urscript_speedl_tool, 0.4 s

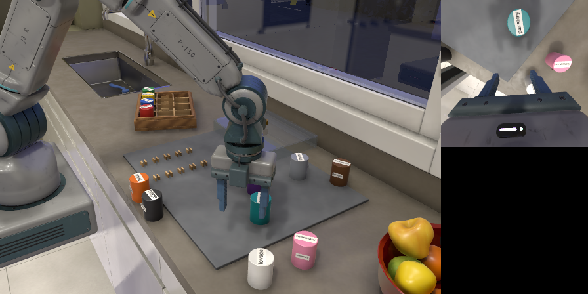R 44 454 618, 1 100 3, 96 0 -29, 68. Base. Camera 563, 0 46 89, 100 0 0

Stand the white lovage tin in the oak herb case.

speedl(in_tool([-0.143, 0.111, 0.028, -0.01, -0.05, 0.00]), a=5)
rq_move(95)
set_base([0.000, 0.000, 0.000])
